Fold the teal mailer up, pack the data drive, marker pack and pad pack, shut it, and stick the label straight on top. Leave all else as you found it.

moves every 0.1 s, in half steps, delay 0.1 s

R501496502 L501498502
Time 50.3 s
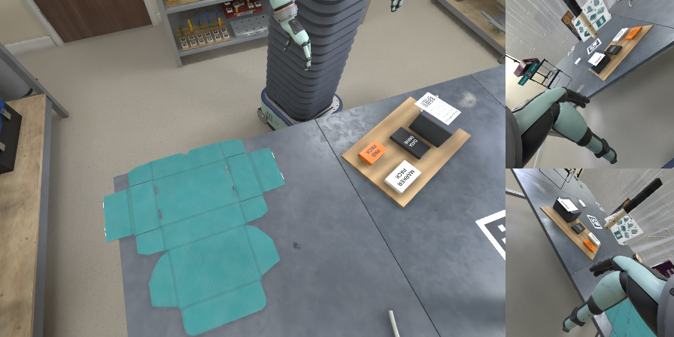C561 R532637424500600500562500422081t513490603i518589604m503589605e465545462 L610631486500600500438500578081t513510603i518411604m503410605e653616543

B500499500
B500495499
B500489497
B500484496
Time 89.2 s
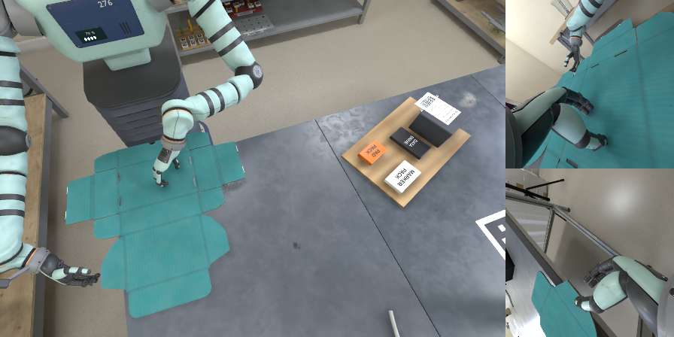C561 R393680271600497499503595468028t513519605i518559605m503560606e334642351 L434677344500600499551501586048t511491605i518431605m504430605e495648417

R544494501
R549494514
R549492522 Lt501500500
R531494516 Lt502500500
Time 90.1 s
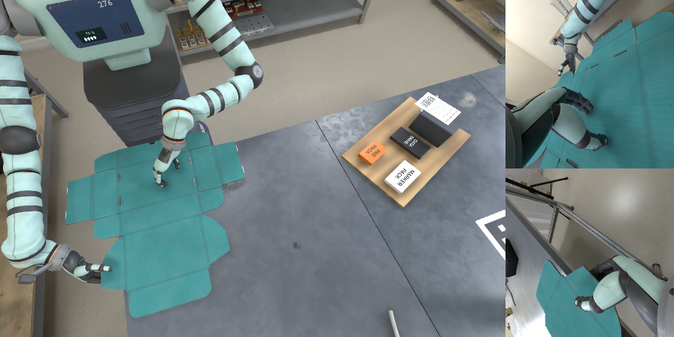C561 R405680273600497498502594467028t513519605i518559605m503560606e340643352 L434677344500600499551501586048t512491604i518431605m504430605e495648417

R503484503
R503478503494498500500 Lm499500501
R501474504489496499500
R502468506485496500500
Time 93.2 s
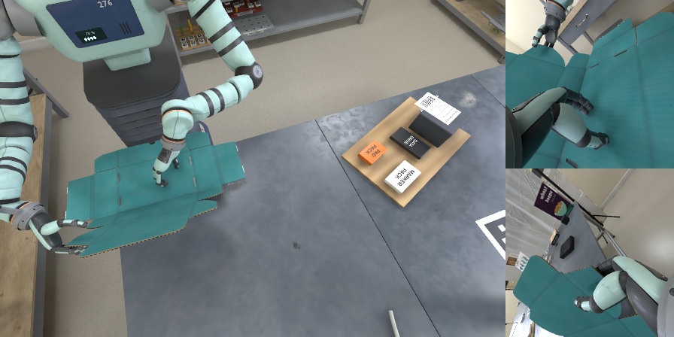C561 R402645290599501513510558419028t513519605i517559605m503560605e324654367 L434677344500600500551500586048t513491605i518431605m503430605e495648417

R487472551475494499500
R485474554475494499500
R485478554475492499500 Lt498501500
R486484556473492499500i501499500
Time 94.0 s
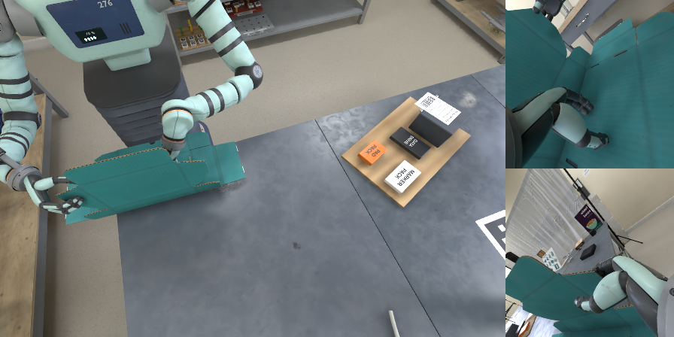C561 R395637314598507521519521404028t513519605i518558605m503560605e315660387 L434677344500600500551500586047t513491605i518431605m503430605e495648417

R487506545479494499500m500497499
R490508538485496500500 L502510501m500501501
R492506531489496499500e499504534 Lt497502499
R494504524
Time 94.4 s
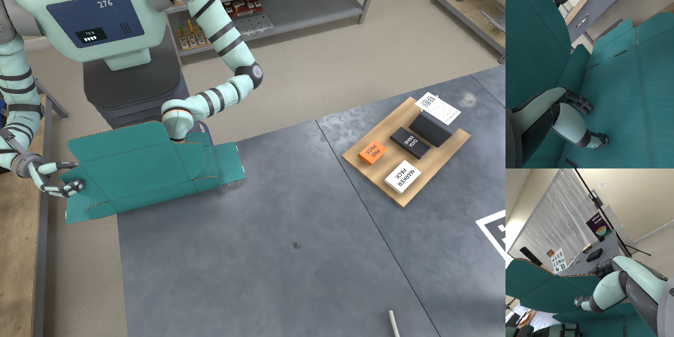C561 R392639324597510522522506403028t513519605i518559605m503560605e312662397 L434677344500600500551500586048t513491605i518431605m503430605e495648417

R497504519
R499500513 Li500499500
R499498504m501498500
Lt500500501m500500501
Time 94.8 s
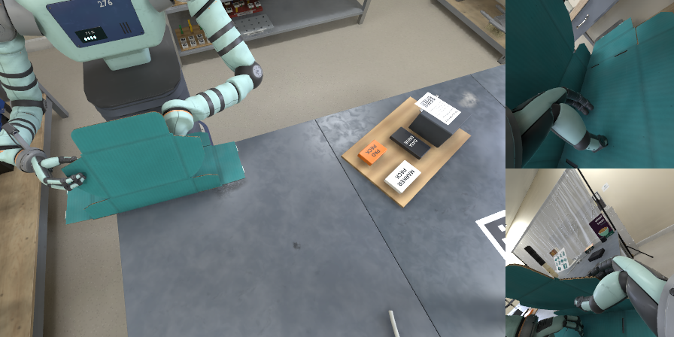C561 R391640328597510523523504403028t513519605i518559605m503560605e311662402 L434677344500600499551501586049t511492604i518431605m503431605e494648417

hold
Lt501499500
Lt501499500m500499501
Rm499498500
Lt502499500
hold
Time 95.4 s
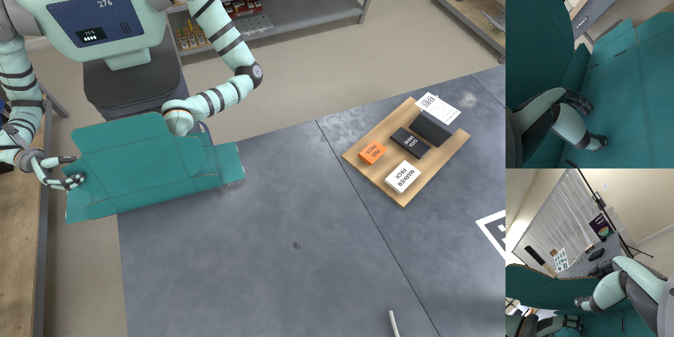C561 R391640328597510523523504403028t513519605i518559605m504560605e311662402 L434677344500600499551501586049t511492604i518430605m503431605e494648417

Rm500498499 Lt502498501
Rt500497500i499503500m500501499 Lt503498501
R503496495t500492500i499509500m500508499
R503494489502500499500t500490500i500511501m500512500
R504492482504500501500m500512500
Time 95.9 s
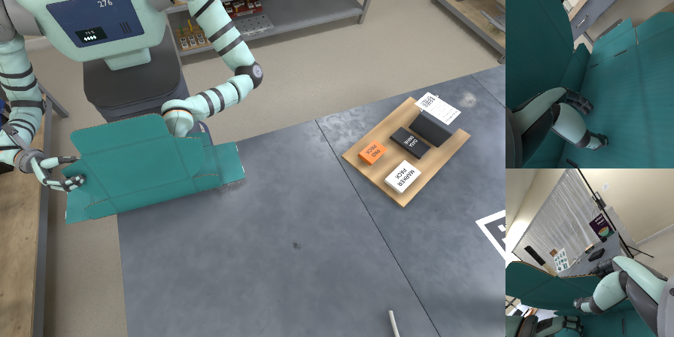C561 R391640327597510523523504403037t513515605i517565605m503564605e311662401 L434677344500600500551500586048t511491605i518430605m504430605e495648417

R505490480509502502500t500495500i500504500m500508500 Lt503498500
R506490476513504501500m500504500 Lt504498500
R507490471515504500500
R505492472516504500500m500499500 L501508504m500499502
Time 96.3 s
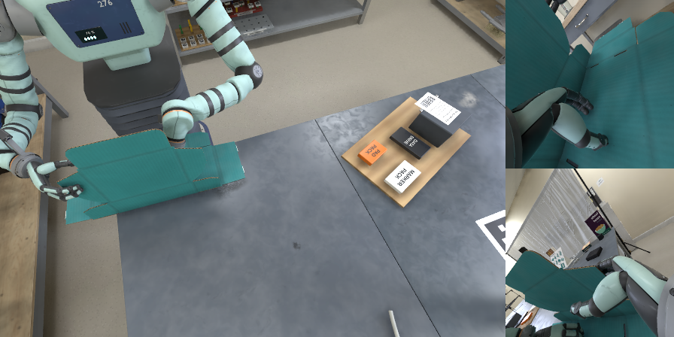C561 R392638322597509523522512403052t512508605i518571605m504575605e311661395 L434677344500600500552500586049t512491605i518430605m504430605e495647417

R505494472515504500500i500499500m500496500e509496471
R504494476513502501500
R501494481508502500500 Lm499499501
R501496489504502501500m500497500
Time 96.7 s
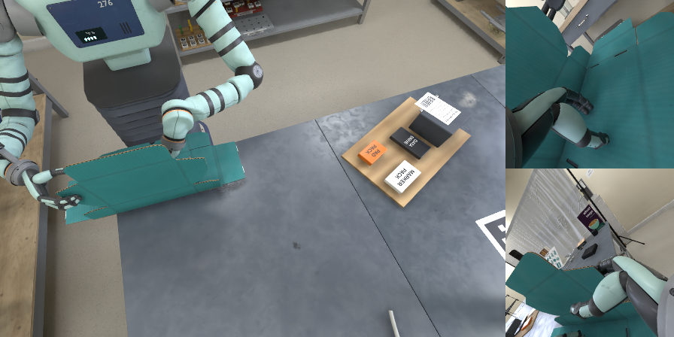C561 R393637316597506522520522405051t512508605i518571605m504573605e312660389 L434677344500600499551501586048t514491605i518430605m504430606e495648417

Rm500497500
hold
Lt501499499
Rm500498500
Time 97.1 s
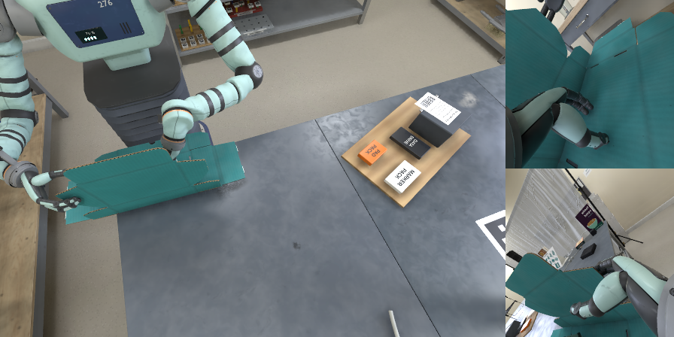C561 R393637315597506521519523405050t512508605i518571605m504571605e312659387 L434677344500600499551500586047t514490604i518430605m503430605e495648417

hold
Rm500498500 Lt500501500
Lt499501500m500499501
L502510501
Lt498501500
Lt498501501
Rm500498499
Lt497502501
L503510503
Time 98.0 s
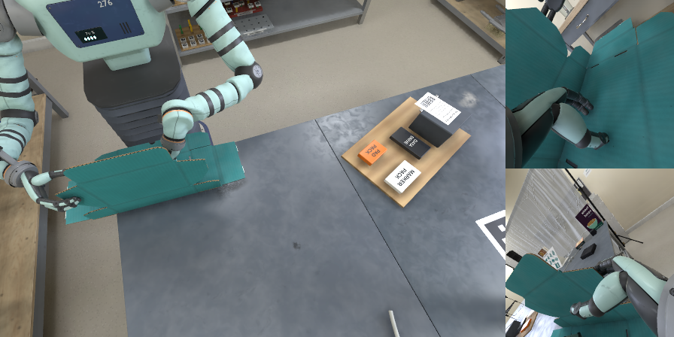C561 R393637315598506521519523405050t512508605i518571605m504570605e312660387 L434677344500600500551500586047t514490604i518430605m503431605e494648417

hold
Lt496503500m501498501
L503508503
Rm499499500
Rm499500500
hold
Lt496503499
Lt496504499
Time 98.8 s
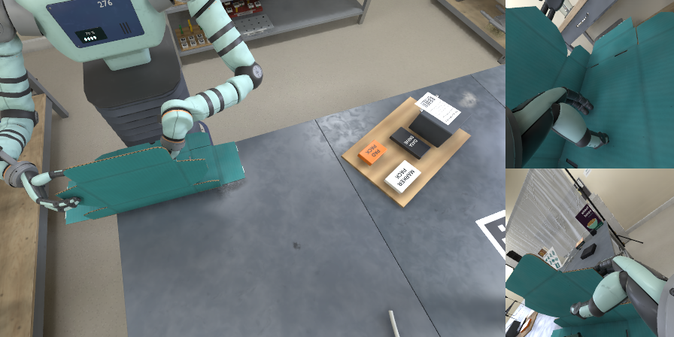C561 R393637315597506521519523405050t512508605i518571605m503570605e312660387 L434677344500600500551500586047t514490605i518430605m504430605e494648417

hold
Rm501500501 Lt498502500m500499502
Li500501500
L502510501t500499500
